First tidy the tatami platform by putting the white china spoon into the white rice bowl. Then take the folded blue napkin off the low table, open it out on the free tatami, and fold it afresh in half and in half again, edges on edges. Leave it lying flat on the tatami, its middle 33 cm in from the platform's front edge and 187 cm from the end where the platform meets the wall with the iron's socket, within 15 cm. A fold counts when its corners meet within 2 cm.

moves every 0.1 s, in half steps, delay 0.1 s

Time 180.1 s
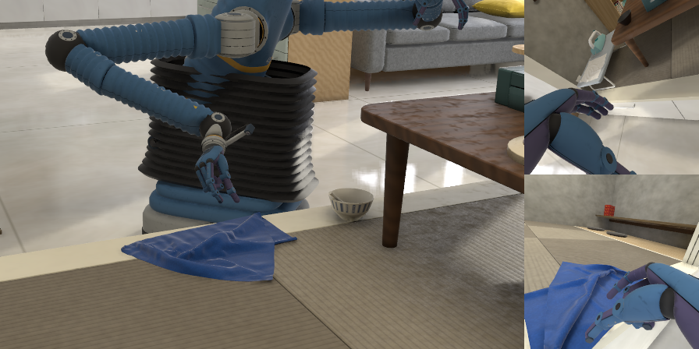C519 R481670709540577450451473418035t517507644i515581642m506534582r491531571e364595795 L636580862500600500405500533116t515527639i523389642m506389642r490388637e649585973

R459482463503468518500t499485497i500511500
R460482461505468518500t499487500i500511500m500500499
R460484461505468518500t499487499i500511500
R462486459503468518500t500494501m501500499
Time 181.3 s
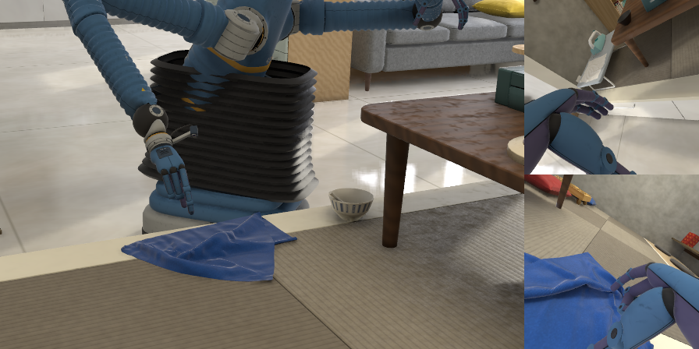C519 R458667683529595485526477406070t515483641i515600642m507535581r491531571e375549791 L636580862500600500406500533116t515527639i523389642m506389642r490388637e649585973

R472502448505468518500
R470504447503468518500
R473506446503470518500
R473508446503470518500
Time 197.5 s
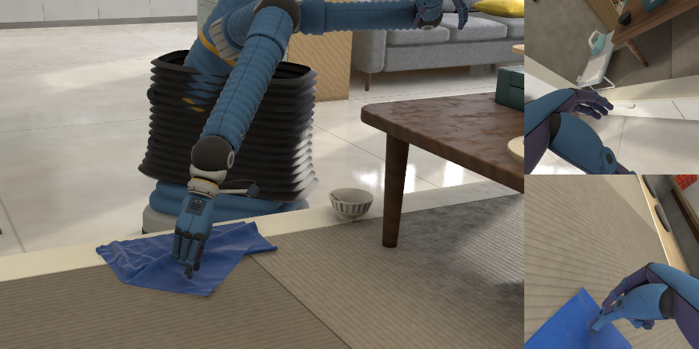C519 R469675615487599508476505403012t517521645i515559643m506536580r491532571e511560736 L636580862500600500406500533116t515527639i523389642m506389642r490388637e649585973

R524498490501508502500t498500499i500498499e571606507
R517492493499508502500t498503500i500495498m500499498r500500498e562608510
R514498496499508502500t499500500i499500500m500499501r500500499e557628513
R516500494499506502500t499504500i500502501e545638516
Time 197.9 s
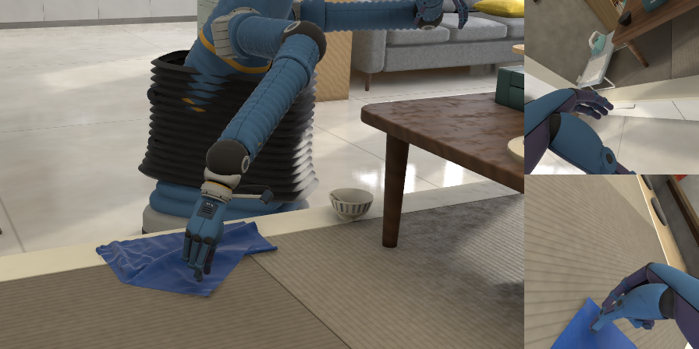C519 R474675612486599510469505405011t516520645i515557642m506536580r491532570e527579738 L636579862500600500406500533116t515527639i523389642m506389642r490388637e649585973

R516498496i500498500m500499500e527630514
R510496501m500499497r500501497e512592510
Rt499499500i500501500m500499500r500500499e501546504
R499494502t499502499m500498501r500499502
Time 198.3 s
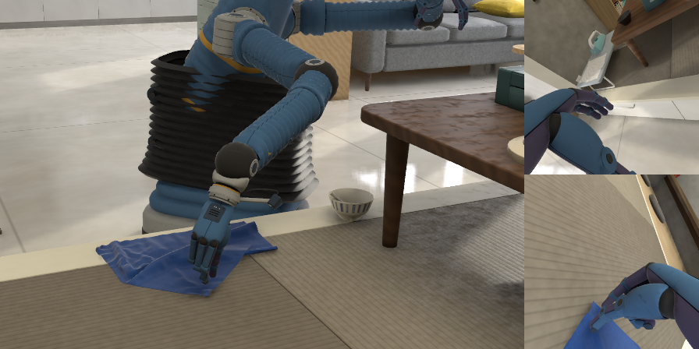C519 R477676611485598510467505406008t516523645i515556642m506536579r491532569e535601741 L636580862500600500406500533116t515527639i523389642m506389642r490388637e649585973

Rm500499501r500499503
Rm500499501
Rm500499501
hold
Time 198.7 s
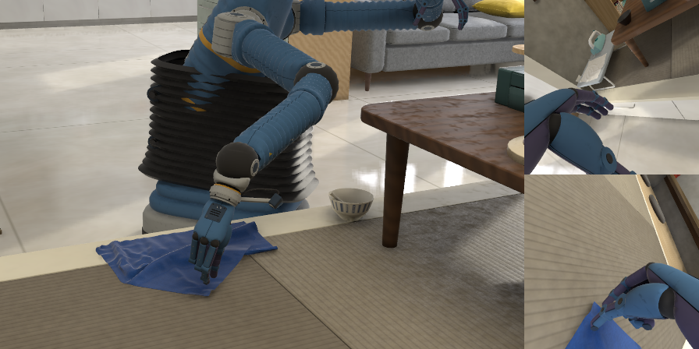C519 R477676611485598510467505406007t517525644i515559642m506536580r491531571e535602741 L636580862500600500405500533116t515527639i523389642m506389642r490388637e649585973

R498496501499502498500m500499501
R498500499499502496500e486496492
R496508501497500489500e481476488
R495514503493498481500m500499501e477458487
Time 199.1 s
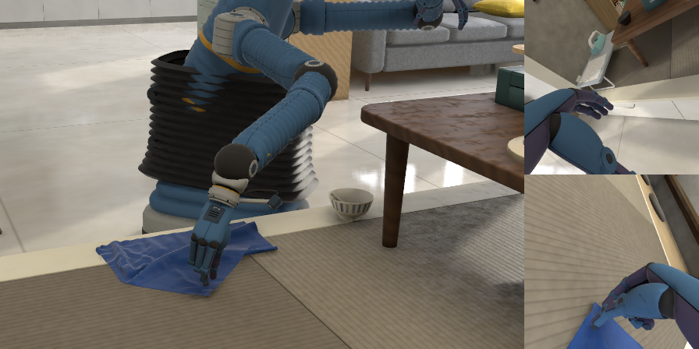C519 R477677611488599510466505406006t517526644i515559642m506535580r491531571e534601741 L636580862500600500406500533116t515527639i523389642m506389642r490388637e649585973

R493518504492498479500e467448484
R495518503492498479500e458446481
R495514503493498483500e458458481
R497508503495498488500e467476486
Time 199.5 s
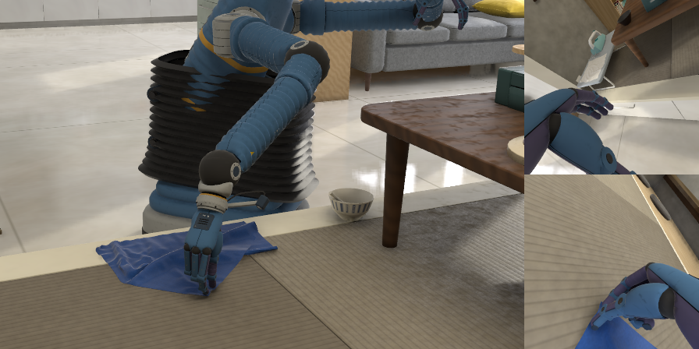C519 R477682611502600505468505405006t517526644i515559642m506535581r491531571e528588738 L636580862500600500406500533116t515527639i523389642m506389642r490388637e649585973

R499502502498500493500e480494492
hold
Rt498498499
Rt498498500m500499500
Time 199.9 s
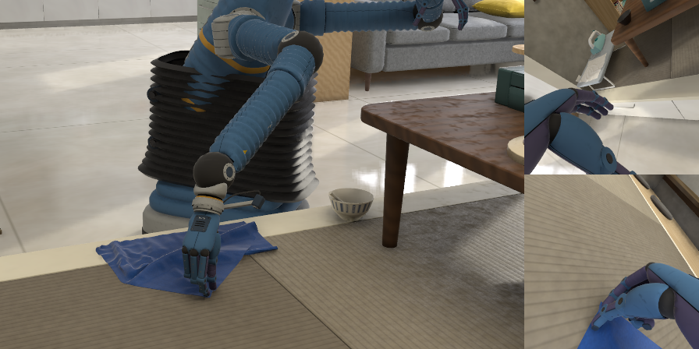C519 R477682611506600503469505405006t516526644i515558642m506535581r491531571e524582736 L637580862500600500406500533116t515527639i523389642m506389642r490388637e649585973

Ri499501500
Rt499502500i499499500
R499500504t500505500i500496501e494506498
hold
Ri500495500
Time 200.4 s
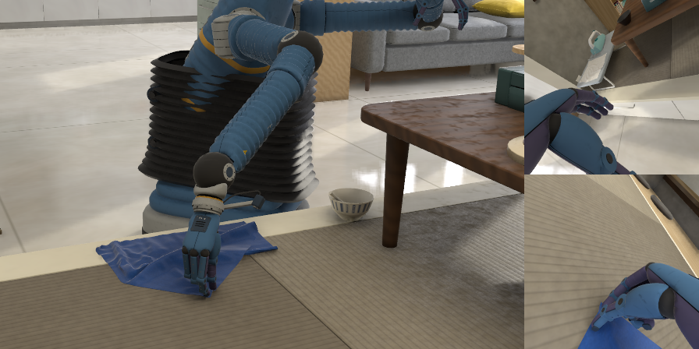C519 R477682611507600503469505405005t515525644i515557642m506535580r491531571e523581736 L636580862500600500406500533116t515527639i523389642m506389642r490388637e649585973

R497500503t499505500i499495500
Ri499495500
Ri500495500
Ri500495500
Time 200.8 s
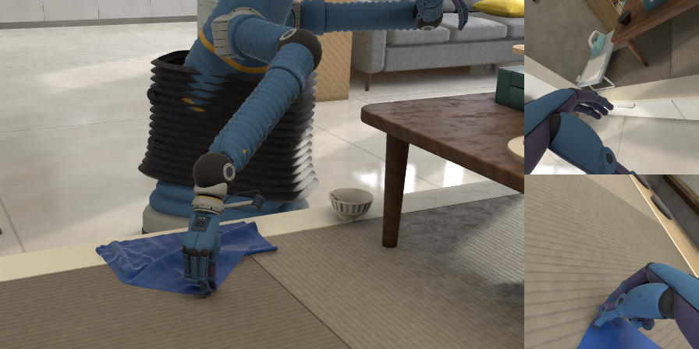C519 R477682611507600503469505405000t516527644i515550642m506535580r491531571e523581736 L636580862500600500406500533116t515527639i523389642m506389642r490388637e649585973

Ri500495500
Ri500495500
Rt499502500i500498499
Rt499507500i501495497m501499498r500501498
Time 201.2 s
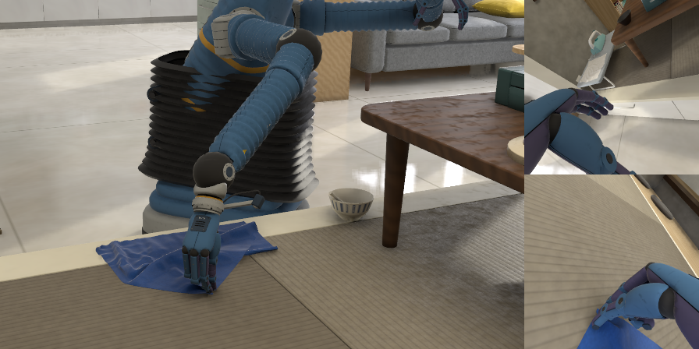C519 R477682611507600503469505405000t516527644i515543642m506535581r491531571e523581736 L636580862500600500406500533116t515527639i523389642m506389642r490388637e649585973

Rt500510500i502493496m501500496r500500496
Rr500500496
Rm500500496r500500496
Rm500500496r500501496
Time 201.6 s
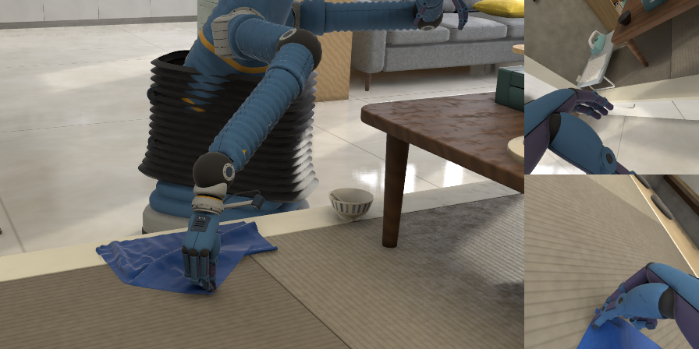C519 R477682611507600503469505405000t516527644i516542641m506535579r491531567e523581736 L636580862500600500406500533116t515527639i523389642m506389642r490388637e649585973

Rm500500496r500501496
Rm500500496r500501497
Rr500501497
Rm501500496r500501497
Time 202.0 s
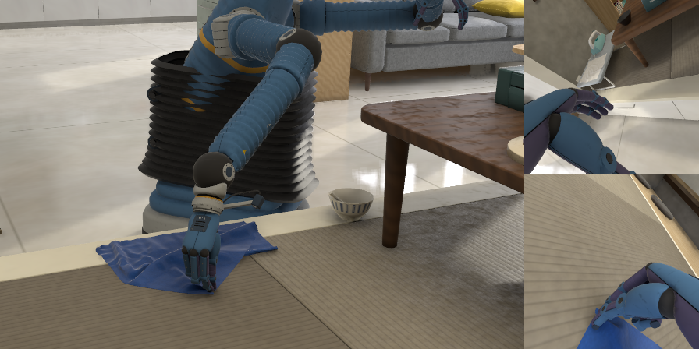C519 R477682611507600503469505405000t516527644i517542641m506536577r491533562e523581736 L636580862500600500406500533116t515527639i523389642m506389642r490388637e649585973

Rm501500496r500501497
Rr500501498
Rr500502498
Rm500500496
hold
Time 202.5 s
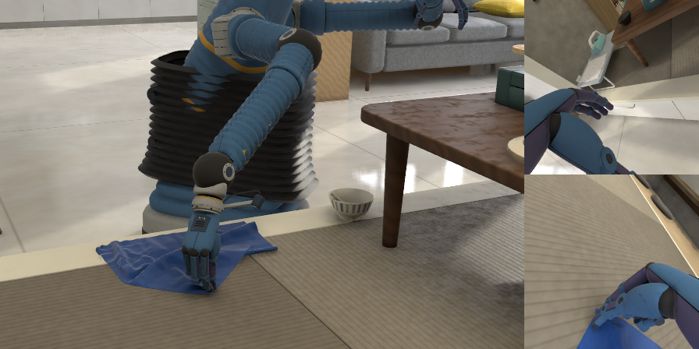C519 R477682611507600503469505405000t516527644i517542641m506536576r491536558e523581736 L636580862500600500406500533116t515527639i523389642m506389642r490388637e649585973

hold
Rm501500496
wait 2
R494486507499502498500m500500496
R486470512497504495500
R470442522493508488500
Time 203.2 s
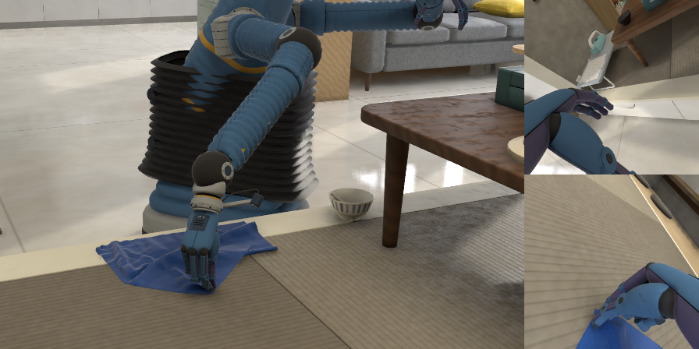C519 R476681612508600503468505405000t516528644i517542641m506536573r491536557e523580736 L636580862500600500406500533116t515527639i523389642m506389642r490388637e649585973

R459418532491512483500m501500496e484420506
R448408541490516478500e480414511
R447412543490518476500
R442426547490518476500m500500496
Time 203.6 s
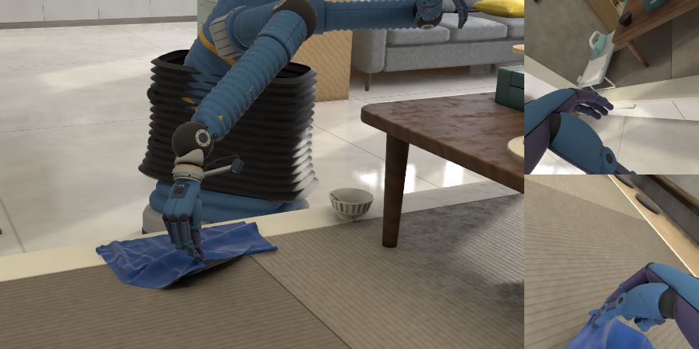C519 R468665618521598495460504409000t516528644i517542641m507536572r491536557e519561738 L636579862500600500406500533116t515527639i523389642m506389642r490388637e649584974

R444426548489518476500e460418515
R438436554487518475500i500494497e460428515
R433450557485520474500m500500496e459442513
R430464560485520474500e462458509
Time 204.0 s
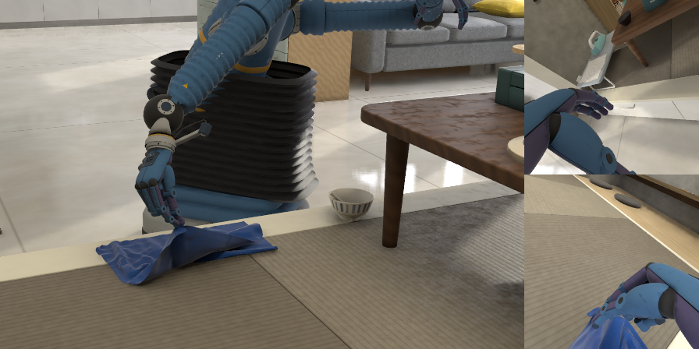C519 R457652627537591482448504415000t516528644i516542641m506536571r491536557e511542742 L636580862500600500406500533116t515527639i523389642m506389642r490388637e649585973

R428474564485518474500e465470506
R428484566482518476500e465484500
R426494565482520478500m501501496e464492495
R428510564482520478500e461506490
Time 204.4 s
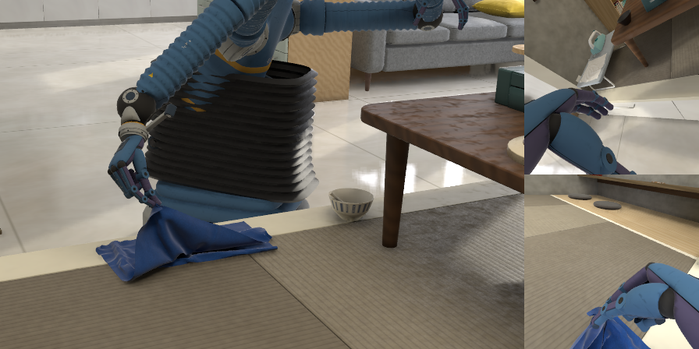C519 R442647639549580465437504422000t516528644i516542641m506536570r491536557e503533744 L636580862500600500406500533116t515527639i523389642m506389642r490388637e649585973

R433522561482520478500e457516485
R436536558479520479500e452530479
R442544554477518479500e447536476
R445556552479518479500e441544474
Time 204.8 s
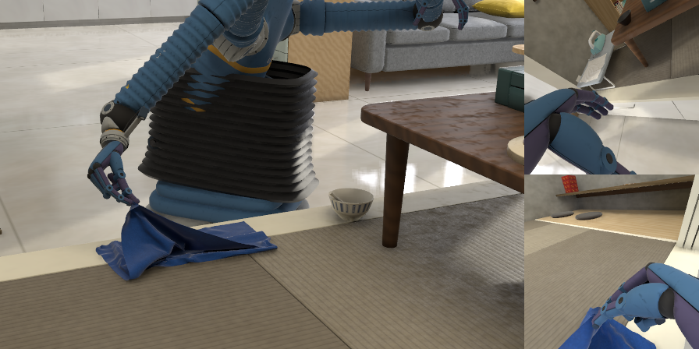C519 R429652651554566447427504432000t516528644i516542641m507537570r491536557e495535742 L636580862500600500406500533116t515527639i523389642m506389642r490388637e649585973

R450560550479518481500e439550473
R457562546480518483500e439554475
R463562541481516486500e437554479
R469562534483514487500e439556481
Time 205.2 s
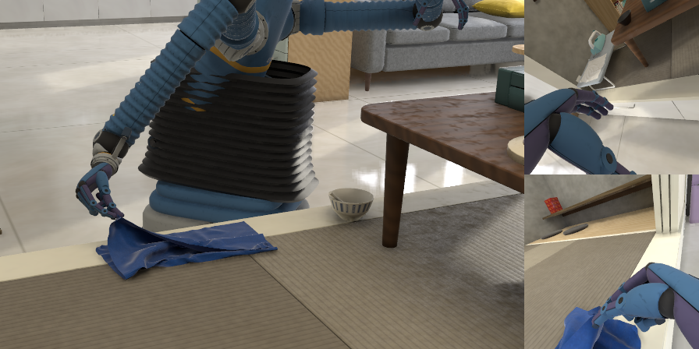C519 R419665660553550432420505441000t516528644i516542641m507537570r491536557e482544737 L636580862500600500406500533116t515527639i523389642m506389642r490388637e649585973

R474558530485514487500
R483540520488510490500
R490524514491506495500
R496510507
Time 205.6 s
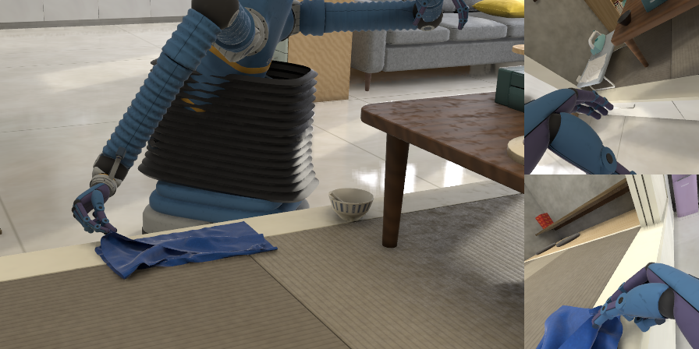C519 R414675664551539423415505447000t516528644i516542641m507537570r491536557e471553734 L636580862500600500406500533116t515527639i523389642m506389642r490388637e649585973

hold
hold
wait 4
R499494502
hold
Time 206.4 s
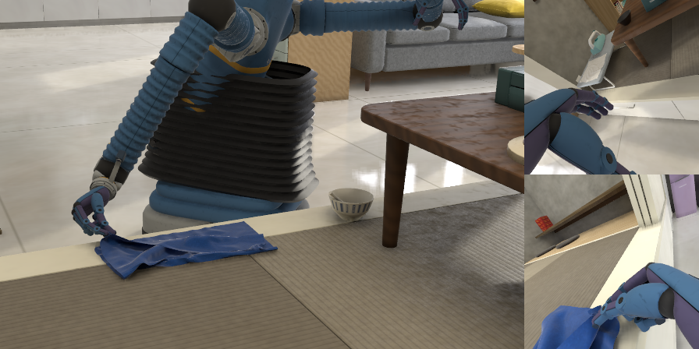C519 R414676665550538422415505448000t516528644i516542641m507537570r491536557e469555733 L636580862500600500406500533116t515527639i523389642m506389642r490388637e649585973

hold
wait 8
R498500501
R495504503
R494510507
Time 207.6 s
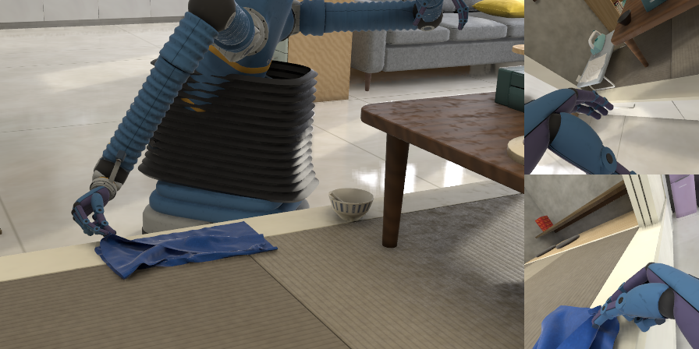C519 R413677665550538422415505448000t516528644i516542641m507537570r491536557e469555733 L636580862500600500406500533116t515527639i523389642m506389642r490388637e649585973

R493516510
R490518512
R491518510
R494512507
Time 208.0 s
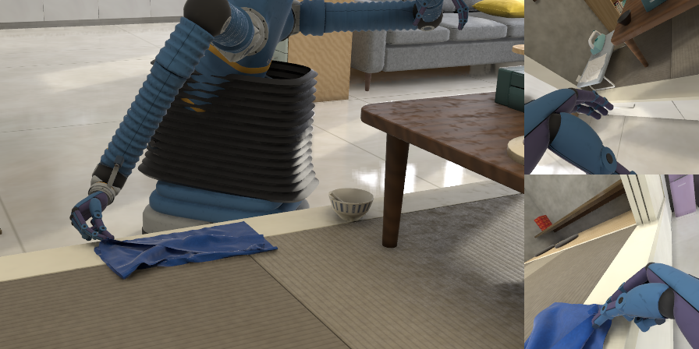C519 R412681666550538422415505448000t516528644i516542641m507537570r491536557e467558733 L636580862500600500406500533116t515527639i523389642m506389642r490388637e649585973

R496506505
R497500503
hold
R499496502
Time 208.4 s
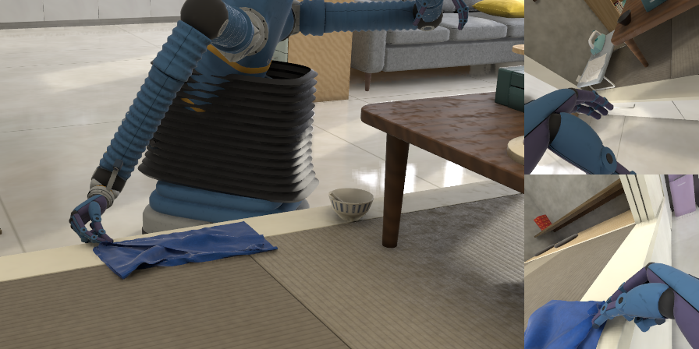C519 R411683667550538422415505448000t516528644i516542641m507537570r491536557e465560732 L636580862500600500406500533116t515527639i523389642m506389642r490388637e649585973

hold
hold
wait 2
Rt499507500i501496498m500500498r500500501
Rt499503500i500504500m500499502r500498506
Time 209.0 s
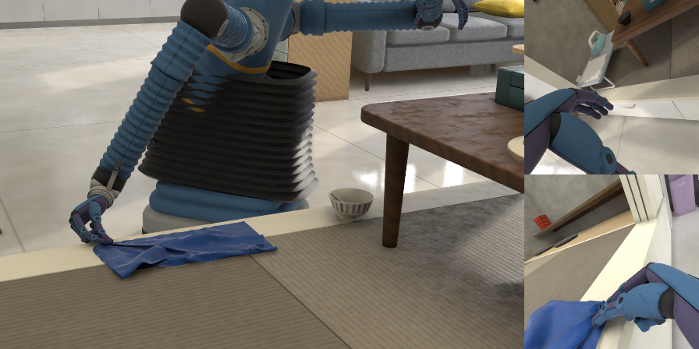C519 R411683667550538422415505448000t516529644i516542641m507537570r491536557e465560732 L636580862500600500406500533116t515527639i523389642m506389642r490388637e649585973

Rt499498500i500513501m500498508r500496509
Rt498495500i499515501m500499505r500498507
Rt498495500i499512501m500500504r500499507
Rm500500503r500499505
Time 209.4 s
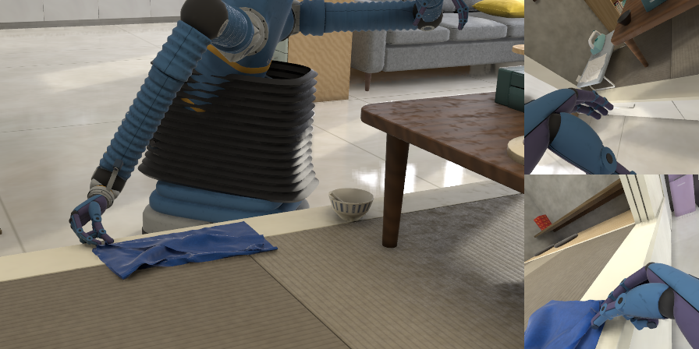C519 R411683667550538422415505448004t517526645i515556642m506535574r491533566e465560732 L636580862500600500406500533116t515527639i523389642m506389642r490388637e649585973

Ri500501500
hold
Rm500500503
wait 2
R496494505
R495490511m500500503
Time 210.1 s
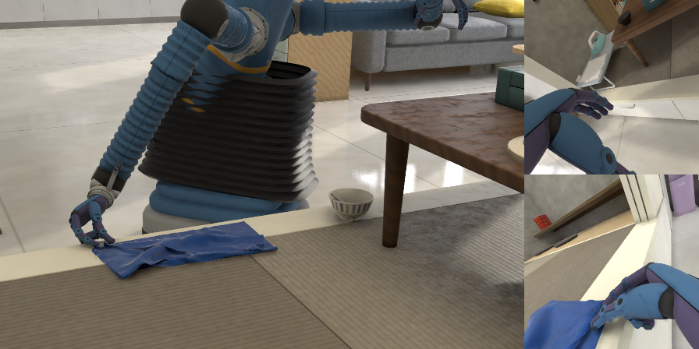C519 R411683667550538422415505448007t516525645i515558642m506535575r491531571e465560732 L636580862500600500406500533116t515527639i523389642m506389642r490388637e649585973

R492478520504496501500
R490468526508492507500
R494460521515486511500
R501458511519482514500m501500503
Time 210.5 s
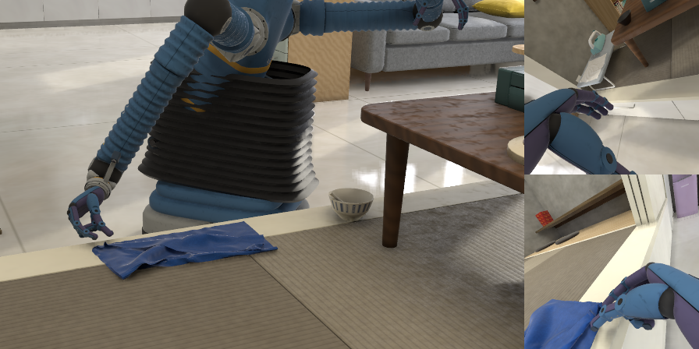C519 R410679672552543426417505445007t516524645i515559642m506535576r491531571e467558733 L636580862500600500406500533116t515527639i523389642m506389642r490388637e649585973

R505456506520480517500
R505458506520480517500
R503466503517486512500m500500503
R501478502510490507500
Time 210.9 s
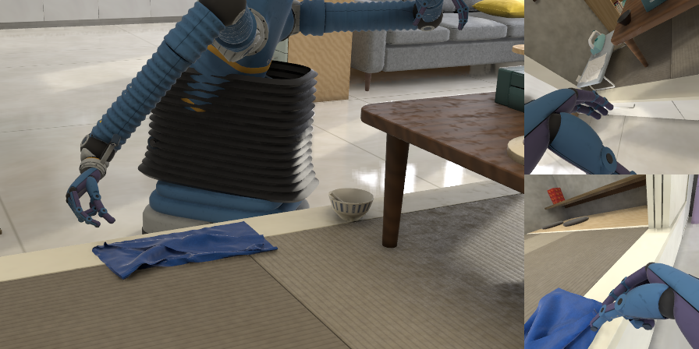C519 R411672673555558441425504434007t517524645i515559642m506535576r491531571e476551734 L636580862500600500406500533116t515527639i523389642m506389642r490388637e649585973

R499488502
R499494502t499500499m500500504
R500496500500500500500
hold
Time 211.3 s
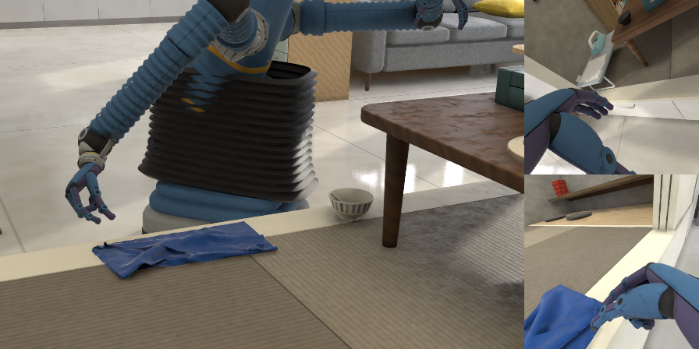C519 R411670674556561444427505432007t517525644i515559642m506534578r491531571e478550735 L636580862500600500406500533116t515527639i523389642m506389642r490388637e649585973

Rm500500503
R506494502502500501500
R520490498505502504500
R544484492512502510500e555474510
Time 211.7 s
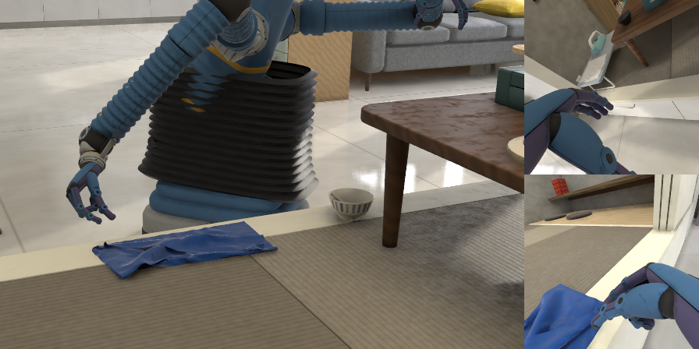C519 R412670673555562445427505432006t517526644i515559642m506535579r491531571e479549735 L636580862500600500406500533116t515527639i523389642m506389642r490388637e649585973

R575478487520504517500e592460520
R593474484525504520500e614450530
R599472484527504523500t499498499e618452538
R599476484527504523500m500500502e613458542
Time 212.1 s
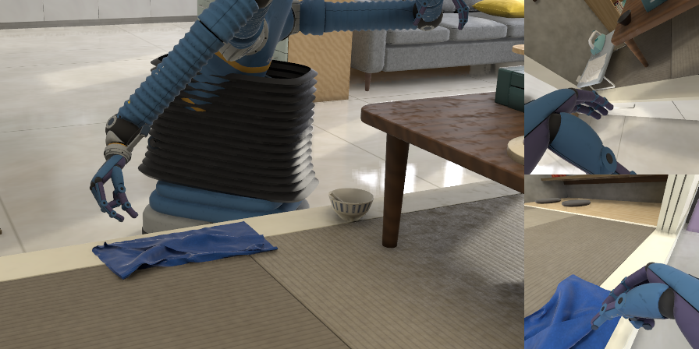C519 R427667671546576453424506435005t517526644i515559642m506534580r491531571e495541739 L636580862500600500406500533116t515527639i523389642m506389642r490388637e649585973

R601478483527504523500e601460545
R599482484527504521500e587462545
R598486481527504521500
R597492483529506521500 L498496501
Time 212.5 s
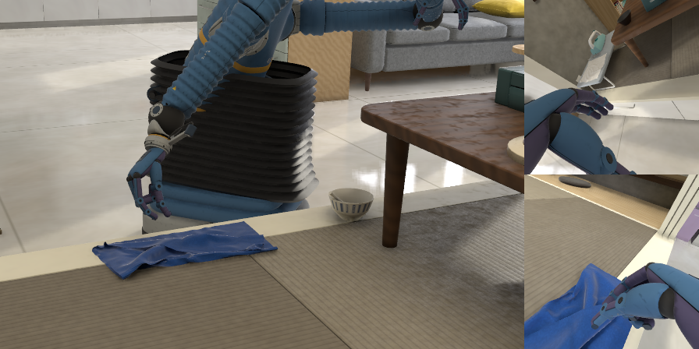C519 R447665668531589468421506439005t517527644i515559642m506535580r491531571e516531749 L636580862500600500406500533116t515527639i523389642m506389642r490388637e649585973

R597496483529506521500t499497498
R597500483527504521500
R597506483527502521500
R597510483530504519500
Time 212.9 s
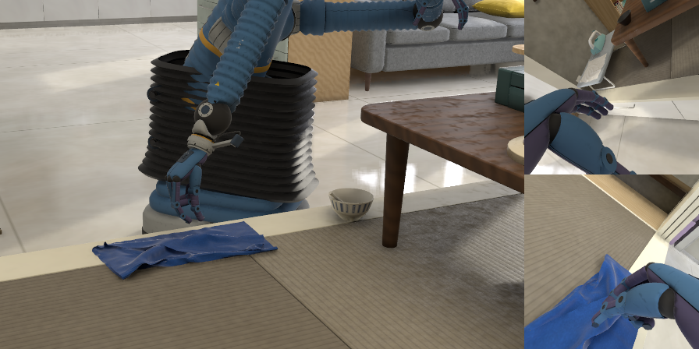C519 R467666665516598486418505443002t518530644i515559642m506535580r491531571e516519756 L636580862500600500406500533116t515527639i523389642m506389642r490388637e649585973

R596512485530504519500
R596516487528504519500
R598518488528504519500e475552459
R583514489524504516500e482556461 L501498504
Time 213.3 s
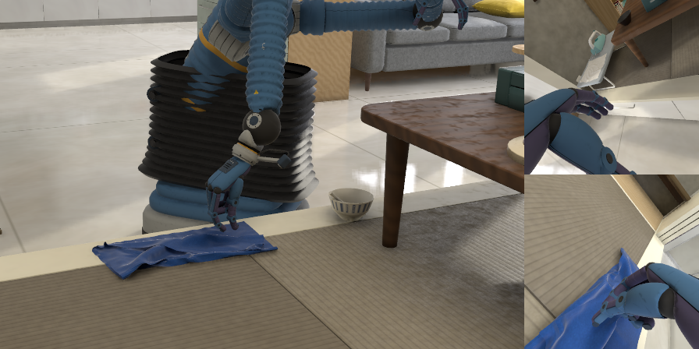C519 R488670663502600506416505447002t518530644i515559642m506535581r491531571e505518753 L636580862500600500406500533116t515527639i523389642m506389642r490388637e649585973

R555506491518504510500t498494499e499548470
R528502498509502505500 L499496504
R512496502504500501500
hold
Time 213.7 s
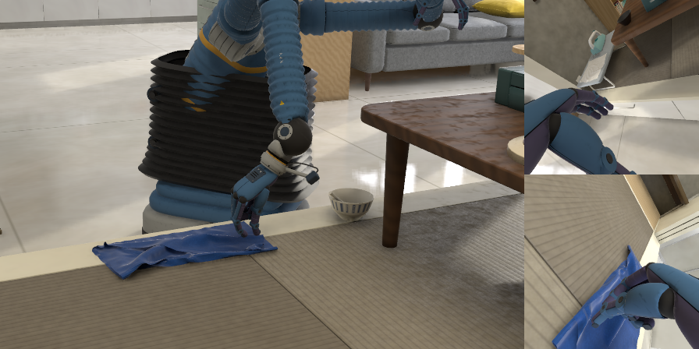C519 R498672662495598517414505449003t517528644i515559642m506535581r491531571e503526748 L636580862500600500406500533116t515527639i523389642m506389642r490388637e649585973

hold
hold
R500500500500504500500t498495499i500501500
R501504498501508498500
R503510497501516498500
